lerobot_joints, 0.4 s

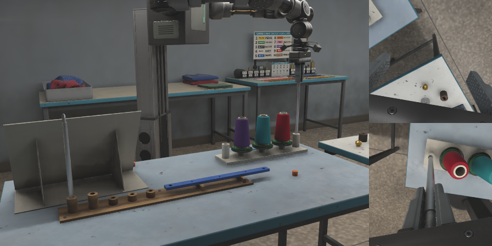R joints 93 -12 -114 55 -71 16 3, 584 24 322, 1 0 -100, -41 -91 0, 13. L joints 90 30 -102 84 -78 1 144, 573 263 323, 0 0 -100, 0 100 0, 110. Torso joints 938. Camera 649 -1589 485, -34 91 -22, 94 35 -2
{"right_j1.pos": 92.8, "right_j2.pos": -11.9, "right_j3.pos": -113.8, "right_j4.pos": 54.6, "right_j5.pos": -71.0, "right_j6.pos": 15.9, "right_j7.pos": 2.7, "right_grip.pos": 12, "left_j1.pos": 90.1, "left_j2.pos": 30.5, "left_j3.pos": -102.4, "left_j4.pos": 84.0, "left_j5.pos": -77.8, "left_j6.pos": 1.4, "left_j7.pos": 143.7, "left_grip.pos": 100, "t1.pos": 937.9}

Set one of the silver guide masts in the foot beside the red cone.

{"right_j1.pos": 91.7, "right_j2.pos": -12.8, "right_j3.pos": -114.8, "right_j4.pos": 52.4, "right_j5.pos": -70.6, "right_j6.pos": 16.5, "right_j7.pos": 1.7, "right_grip.pos": 0, "left_j1.pos": 90.1, "left_j2.pos": 30.5, "left_j3.pos": -102.4, "left_j4.pos": 84.1, "left_j5.pos": -77.8, "left_j6.pos": 1.4, "left_j7.pos": 143.8, "left_grip.pos": 100, "t1.pos": 938.0}
